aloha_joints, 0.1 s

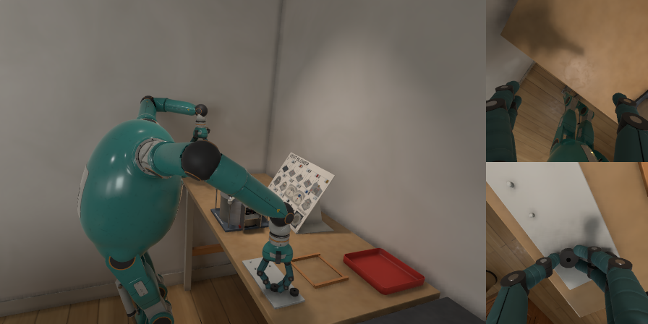R joints 67 108 -88 105 100 -53 38, 329 -538 28, 1 -1 -100, 88 -47 2, 18, tips 0 -18 146, 12 17 147, -12 18 147. L joints 92 108 -72 125 -72 86 -17, 339 381 218, 2 0 -100, 57 -82 1, 126, tips 0 75 146, 12 -74 147, -12 -74 147. Torso joints 469. Base. Camera -112 -1209 615, 40 88 -25, 92 -39 8
[1.611, 1.892, -1.257, 2.183, -1.258, 1.502, -0.293, 1.00, 0.000, 0.075, 0.146, 0.012, -0.074, 0.147, -0.012, -0.074, 0.147, 1.167, 1.881, -1.537, 1.839, 1.739, -0.932, 0.669, 0.15, 0.000, -0.018, 0.146, 0.012, 0.017, 0.147, -0.012, 0.018, 0.147, 0.469, 0.000, 0.000, 0.000]

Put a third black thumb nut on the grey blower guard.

[1.610, 1.893, -1.258, 2.183, -1.258, 1.502, -0.294, 1.00, 0.000, 0.075, 0.146, 0.012, -0.074, 0.147, -0.012, -0.074, 0.147, 1.177, 1.897, -1.524, 1.852, 1.745, -0.954, 0.670, 0.03, 0.000, -0.007, 0.142, 0.012, 0.009, 0.144, -0.012, 0.008, 0.144, 0.469, 0.000, 0.000, 0.000]
